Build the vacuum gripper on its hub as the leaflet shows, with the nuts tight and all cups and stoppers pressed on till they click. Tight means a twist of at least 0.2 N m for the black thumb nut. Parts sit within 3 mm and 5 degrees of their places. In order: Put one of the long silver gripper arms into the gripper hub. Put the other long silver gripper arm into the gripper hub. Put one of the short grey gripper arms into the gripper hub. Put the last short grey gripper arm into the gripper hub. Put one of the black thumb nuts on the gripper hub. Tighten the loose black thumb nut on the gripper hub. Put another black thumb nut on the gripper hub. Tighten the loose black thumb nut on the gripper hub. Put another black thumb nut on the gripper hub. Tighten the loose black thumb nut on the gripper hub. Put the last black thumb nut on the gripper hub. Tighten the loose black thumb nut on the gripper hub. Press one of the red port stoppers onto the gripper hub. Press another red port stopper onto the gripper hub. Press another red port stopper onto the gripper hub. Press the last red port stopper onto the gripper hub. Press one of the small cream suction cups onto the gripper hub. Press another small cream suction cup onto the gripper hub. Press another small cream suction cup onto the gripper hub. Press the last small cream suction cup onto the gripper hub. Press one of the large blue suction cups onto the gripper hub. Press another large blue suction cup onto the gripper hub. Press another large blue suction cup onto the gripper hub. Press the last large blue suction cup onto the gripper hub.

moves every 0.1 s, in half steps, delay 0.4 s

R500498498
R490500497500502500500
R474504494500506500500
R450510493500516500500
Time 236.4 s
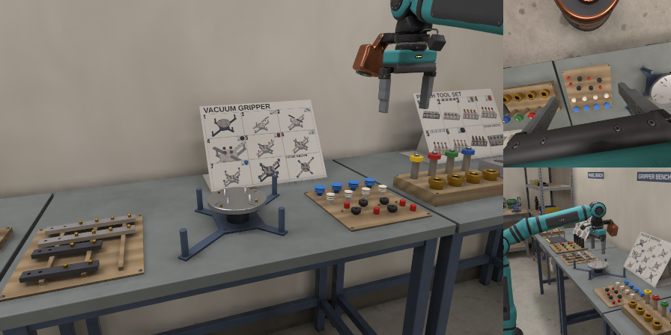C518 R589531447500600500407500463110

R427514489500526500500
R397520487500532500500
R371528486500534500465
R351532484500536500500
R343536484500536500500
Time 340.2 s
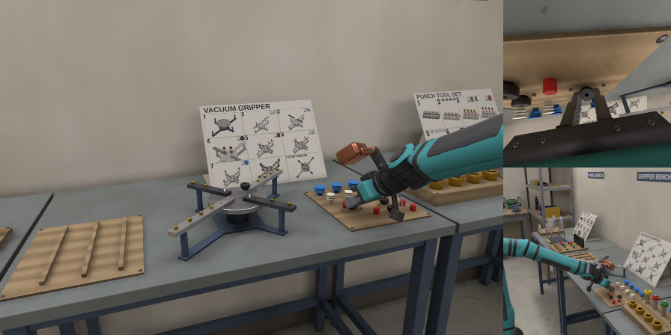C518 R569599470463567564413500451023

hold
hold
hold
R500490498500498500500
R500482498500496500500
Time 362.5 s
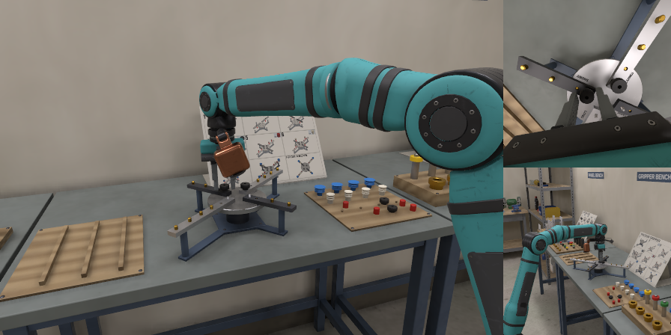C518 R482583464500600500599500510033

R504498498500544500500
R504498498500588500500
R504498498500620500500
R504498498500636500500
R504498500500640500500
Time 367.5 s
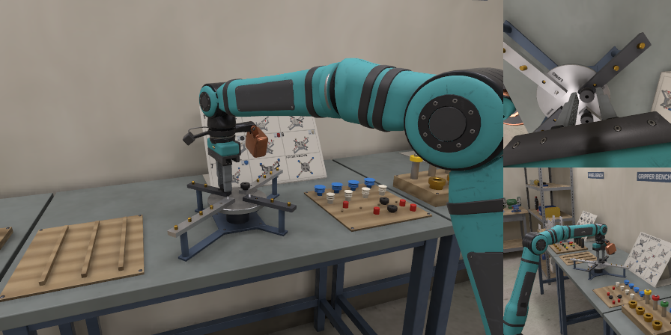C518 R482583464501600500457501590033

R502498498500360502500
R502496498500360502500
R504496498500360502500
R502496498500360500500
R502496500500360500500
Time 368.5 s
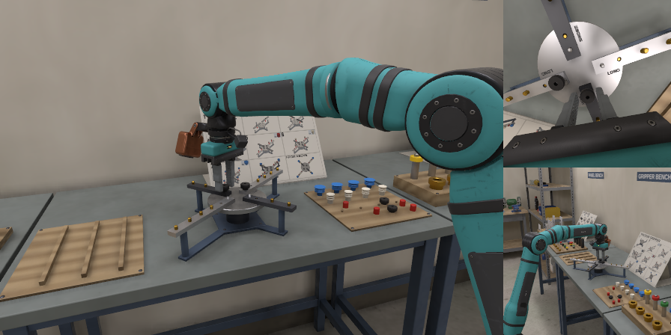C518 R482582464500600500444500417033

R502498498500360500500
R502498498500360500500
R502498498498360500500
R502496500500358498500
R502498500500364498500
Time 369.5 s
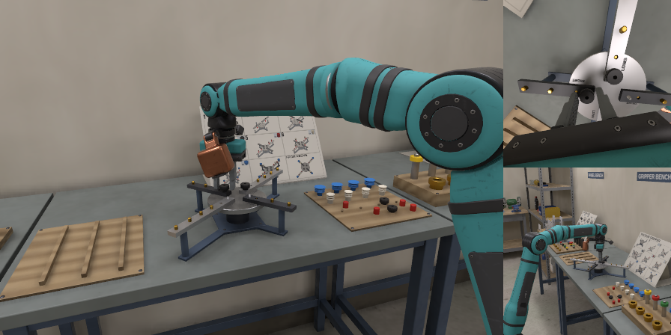C518 R482582464500600500599500485033

hold
R504498500500500500479
hold
hold
hold
R504496498500520500500
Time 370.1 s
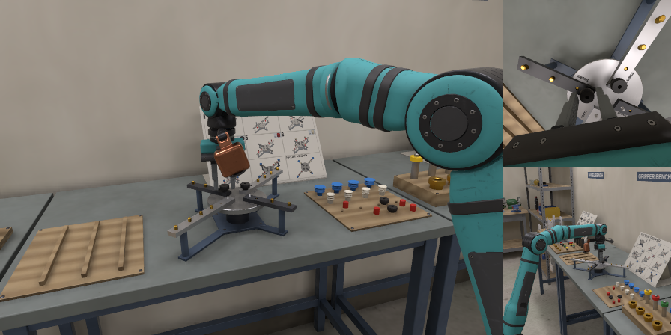C518 R482582464500600500599500510033

R504496498500562500500
R504496498500604500500
R504496498500628500500
R504496498500638500500
R504496500500642500500
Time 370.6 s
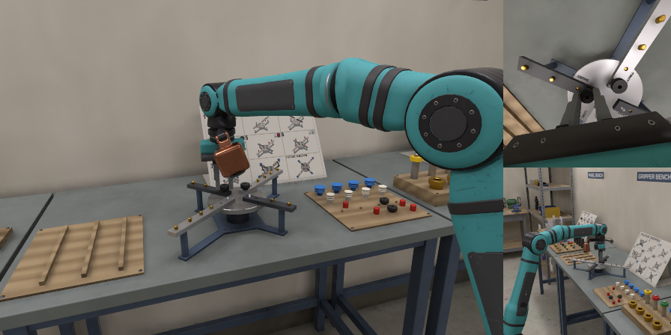C518 R482582464500600500599500510023

R504496500500642500500
R504496500500642500500
R504498500500642500500
R504496500500642500500
R504496500500642500500
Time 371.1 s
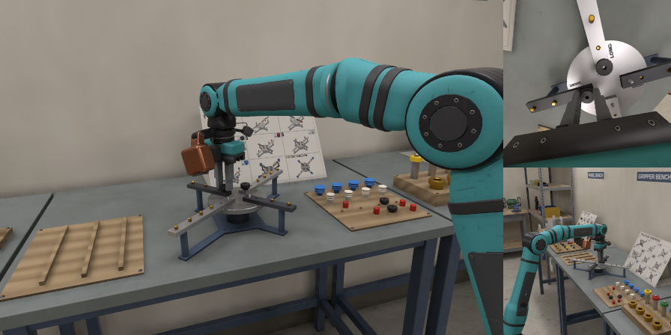C518 R482583464500600500573500432023

R504496500500642500500
R504496500500644500500
R504496500500644500500
R504498500500642500500
R504496500500642498500
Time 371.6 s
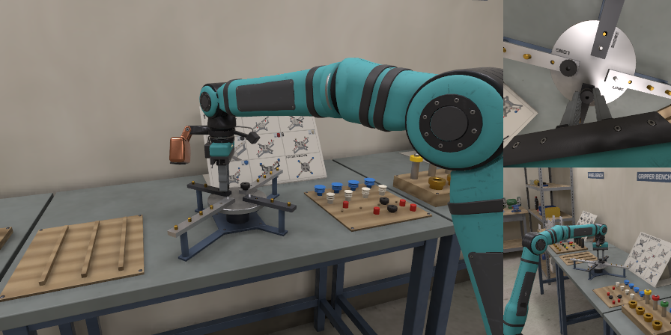C518 R482583464500600500481500402023

R504496500500642498500
R504496500500642498500
R504496500502642498500
R504496500500642498500
R504498500500642498500
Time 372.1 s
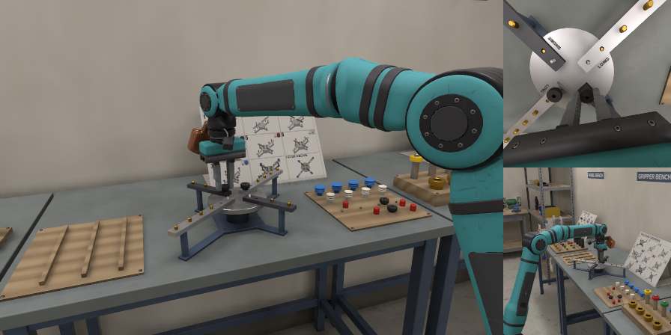C518 R482583464500600500411500454023

R504498500500644498500
R504496500500644498500
R504496500500642498500
R504496500500642498500
R504496500500642498500
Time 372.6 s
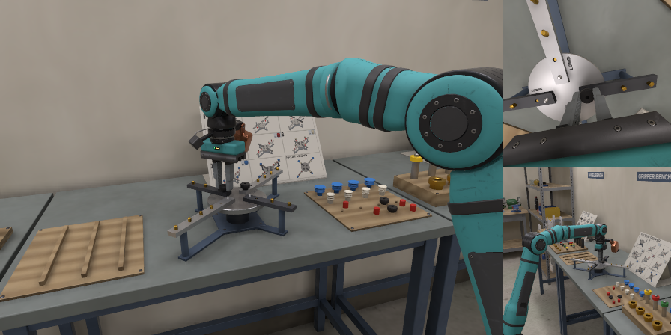C518 R482583464500600500419500559023

R504498500500642500500
R504498500500632500500
R504496500498594500500
hold
hold
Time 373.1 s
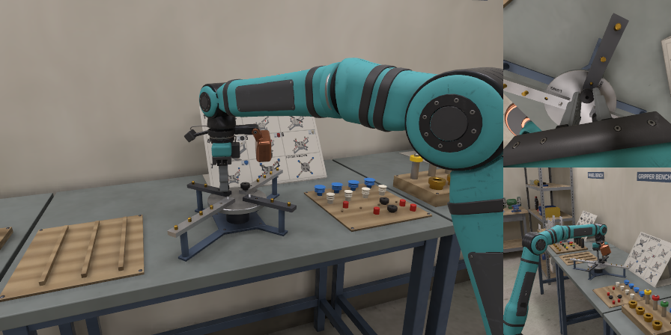C518 R482583464500600500507500600023

R504496498500506500500
hold
hold
R504496498500502500515
R504496500500500500510
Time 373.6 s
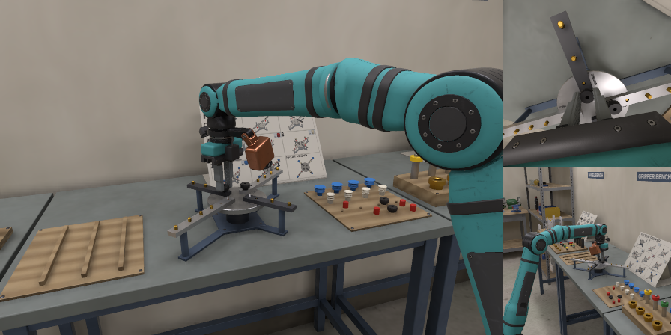C518 R482583464500600500562500578023

hold
R502498500500472500500
R502496498500428500500
R502496498500386500500
R502496498500364500500
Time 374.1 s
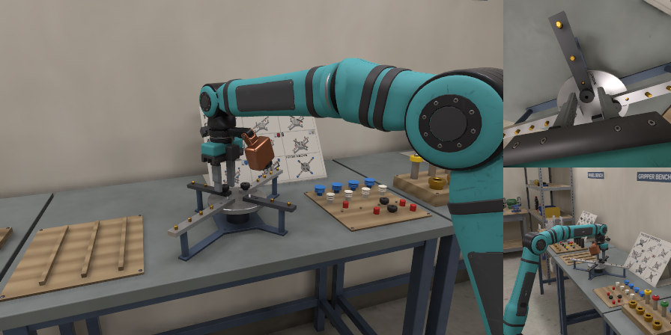C518 R482583464500600500563500578035

R502496498500358500500
R504496498500356500500
R504496498500354500500
R504496498500354502500
R502498500500354502500
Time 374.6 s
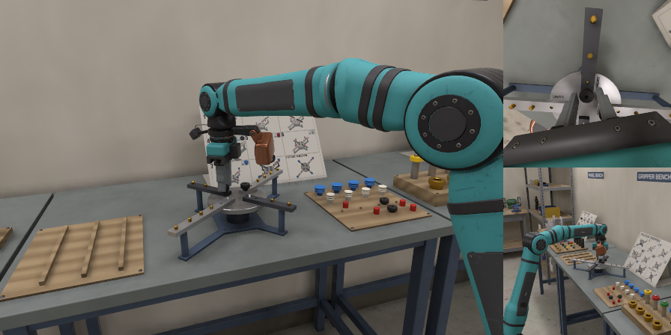C518 R482583464500600500516500599033

R502498500500354502500
R502498500502354500500
R502496498502356500500
R502496498500356502500
R502496498500356502500
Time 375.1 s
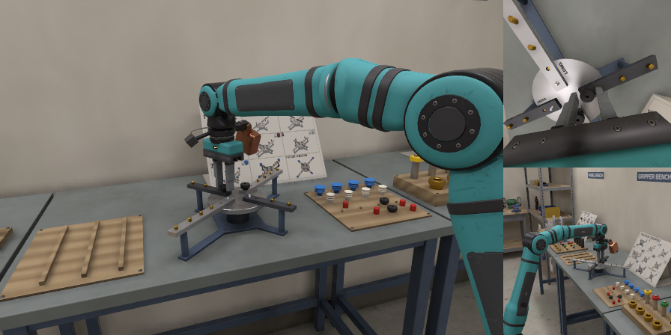C518 R482582464501600499423501564033

R502498500500354502500
R502498498500354500500
R502496498500354500500
R504496498500354500500
R504496500500356500500
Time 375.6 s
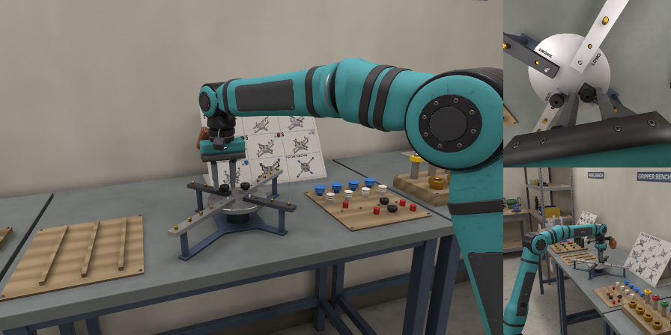C518 R482582464500600500406500467033

R504498500500388500500
R502498500498434500500
R502498498498472500500
hold
hold
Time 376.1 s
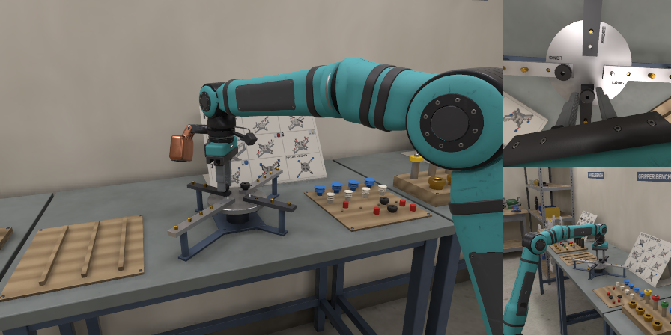C518 R482582464500600501481501402033

hold
R502496500500500502479
hold
hold
hold
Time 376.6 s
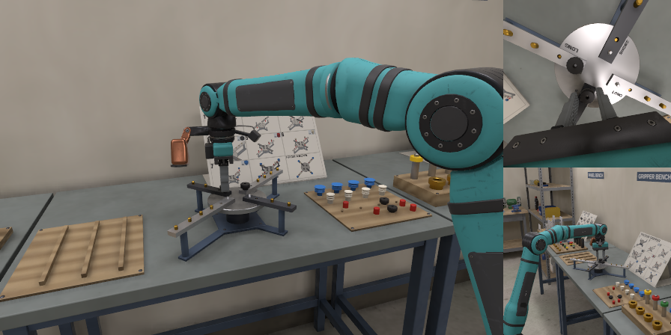C518 R482582464500600500510500401033

R502498500500514500500
R502498500500556500500
R502498500500600500500
R502498500502630500500
R502498500502642500500
R502498500502644500500
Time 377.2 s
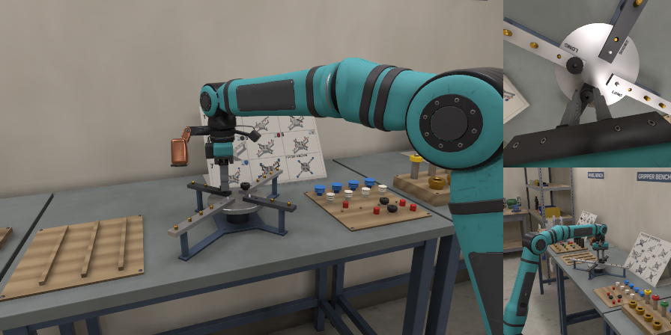C518 R482582464500600500510500401023

R502498500502646500500
R502498500502646498500
R504498502500648498500
R504498502500648498500
R504498502500648498500
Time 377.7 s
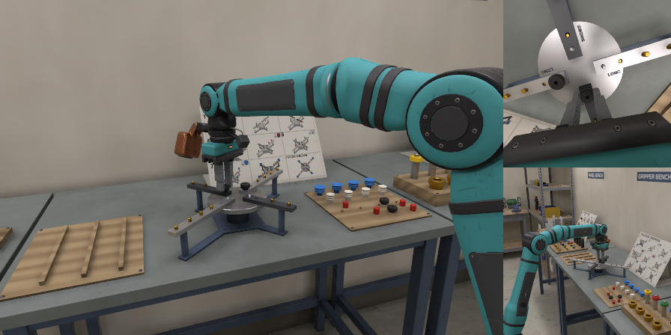C518 R482582464500600500440500420023

R504498502502646498500
R504498500502646498500
R504498500500646498500
R504498500500648498500
R506498500500648498500
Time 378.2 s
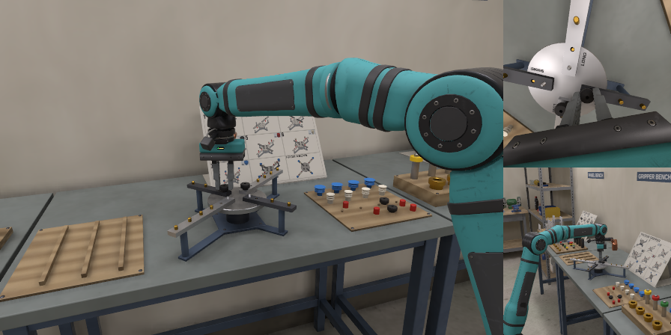C518 R482583463500600500402500521023

R506498500500648498500
R506498500500648498500
R506498500500634498500
R504498500500594498500
R502498500
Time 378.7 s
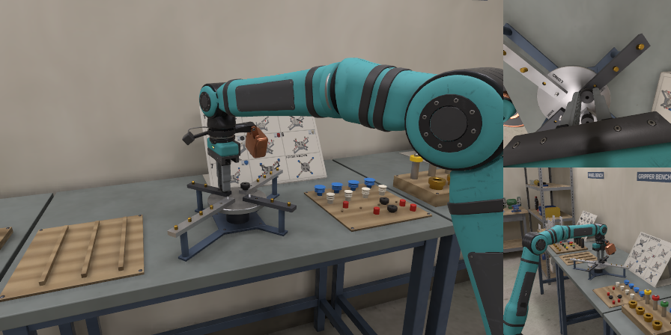C518 R481583464500600500468500595023

R502498500500520500500
hold
hold
R504498500500502500514
R504498500500502500511
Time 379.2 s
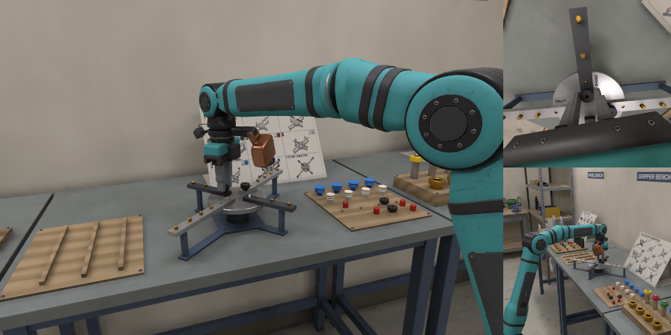C518 R482583464501600500545500589025

hold
R502496498
hold
R502484498
R502468498
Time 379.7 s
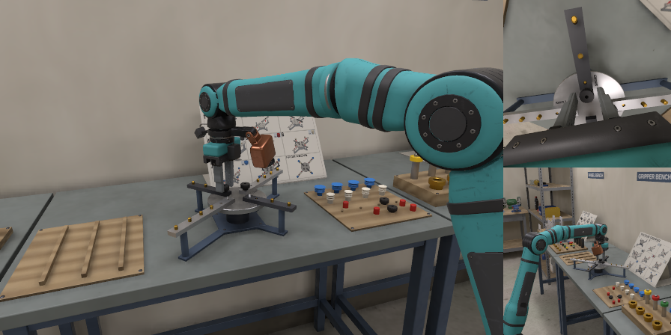C518 R482583464501600500547500588039

R514450499500492502500
R532438498500482502500
R572444499500462500500
R614460497500444500500
R648476498500430500500
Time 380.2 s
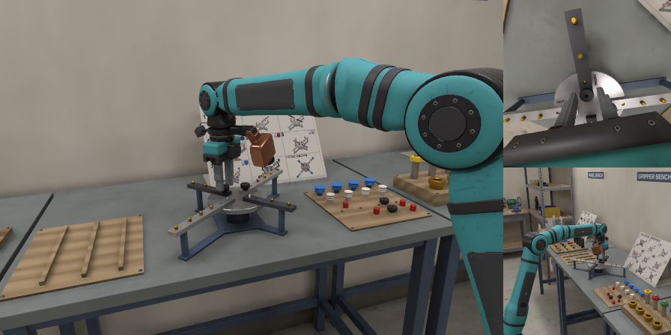C518 R482581464501600500548500588036

R665486497500426500500
R671492497500424500500
R671496495500422500500
R673498495502422500500
R673498495502422498500
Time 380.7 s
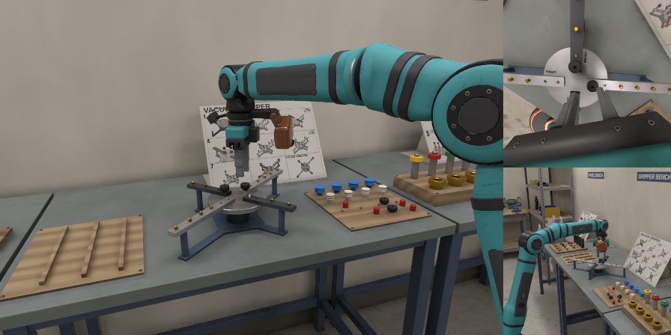C518 R497572464500600500522500598036

R673498495502422498500
R673498495500422498500
R673500497500422498500
R673502497500422498500
R671510495502422498500
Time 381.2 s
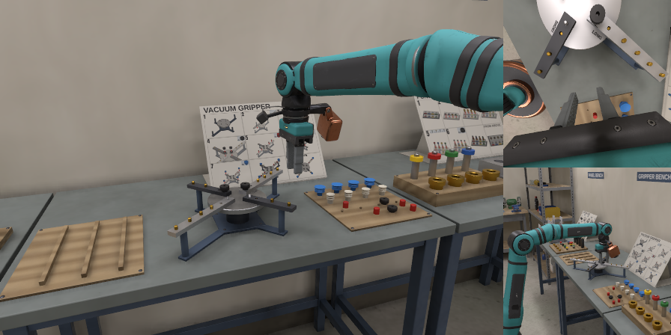C518 R532571464499600500467500594036

R669520495502422500500
R659542496502422500500
R644564497500422498500
R612582497500424498500
R576590497500430498500
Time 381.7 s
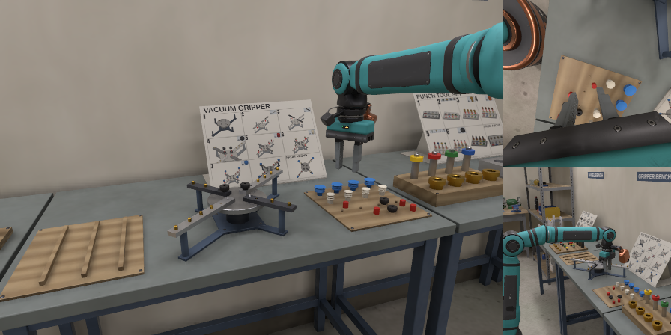C518 R567572464500600500422500563036

R544580497500444498500
R520564497500458498500
R508540499502474498500
R502520498
hold
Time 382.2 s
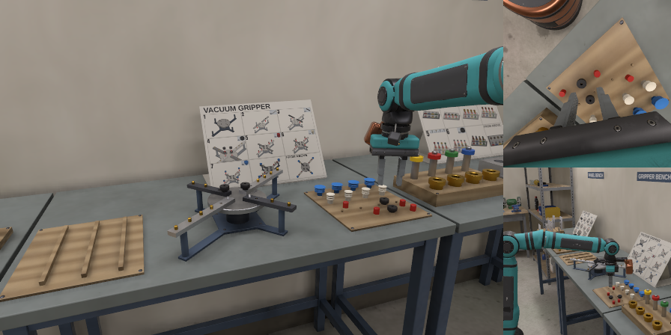C518 R592583464499600500402499518036

hold
hold
hold
hold
R498498498
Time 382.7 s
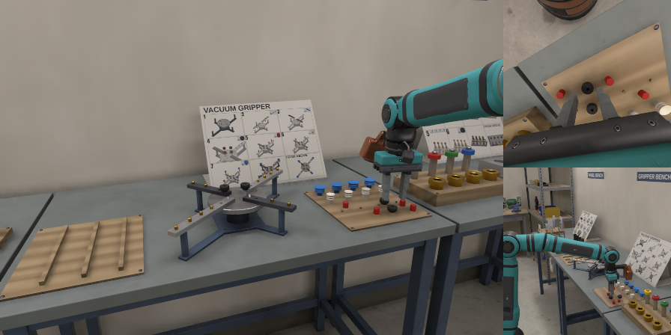C518 R596594464500600500400500493036

R496498496
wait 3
R500512498
R500526498498500502500
R500534498
R500532498
R500524498
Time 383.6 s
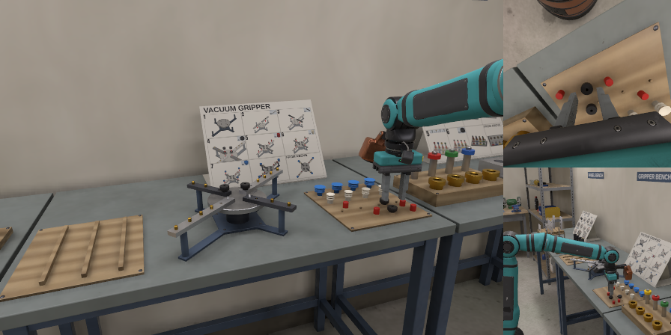C518 R596594464500600500400500493036

R500516498
hold
hold
hold
R500498498500500500464
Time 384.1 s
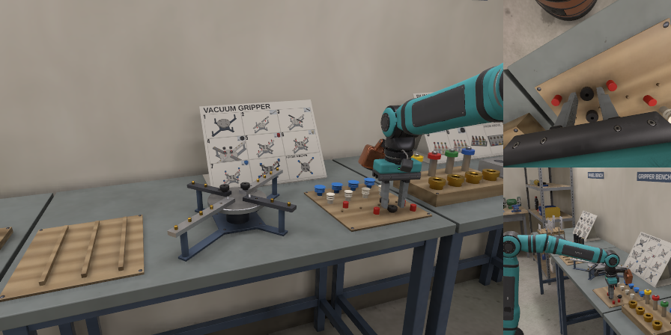C518 R596600464499600499400499493036

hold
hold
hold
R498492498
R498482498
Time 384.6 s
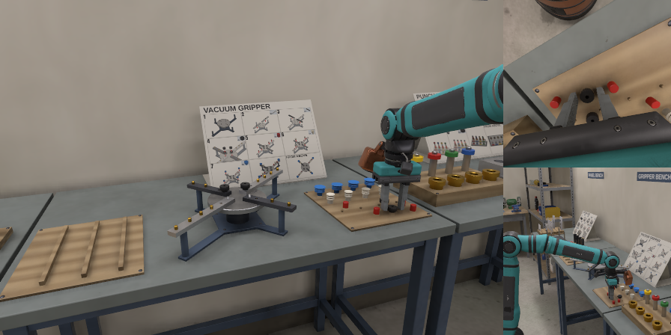C518 R596601464499600499400499493026

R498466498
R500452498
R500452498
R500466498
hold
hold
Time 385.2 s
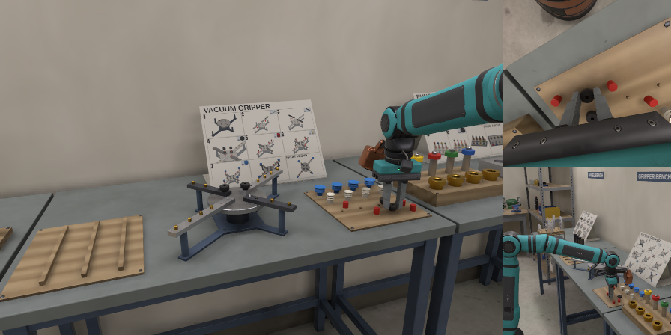C518 R596599464499600499400499493025

hold
R492486497500490500500
R482476497502476500500
R462466494502448500500
R443462490500424500500
